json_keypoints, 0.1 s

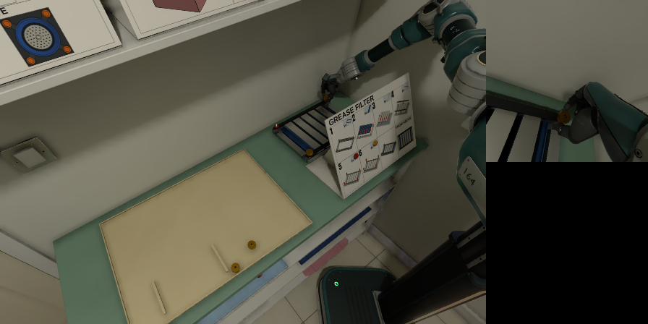R 185 -753 909, 0 -1 -100, 35 -94 1, 17, tips 16 25 124, 16 68 125, 7 44 69, -10 41 62, -22 41 56. Base. Camera 479 275 1649, 8 -65 -76, -100 -5 -7
{"arm": {"points": [184.8, -751.8, 1028.9, 178.5, -735.5, 908.8, 191.3, -769.8, 909.0], "thumb": [15.6, 24.6, 124.2], "index": [15.9, 67.9, 125.5], "middle": [6.8, 44.4, 69.3], "ring": [-9.9, 41.5, 62.0], "little": [-21.9, 41.0, 56.1]}, "base": [0.0, 0.0, 0.000]}

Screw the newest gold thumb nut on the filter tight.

{"arm": {"points": [185.0, -751.7, 1028.8, 179.4, -737.0, 908.7, 191.0, -767.9, 908.9], "thumb": [1.6, 28.6, 124.2], "index": [27.9, 64.9, 125.5], "middle": [6.8, 44.4, 68.5], "ring": [-9.9, 41.5, 62.1], "little": [-21.5, 41.0, 55.3]}, "base": [-0.1, 0.0, 0.000]}
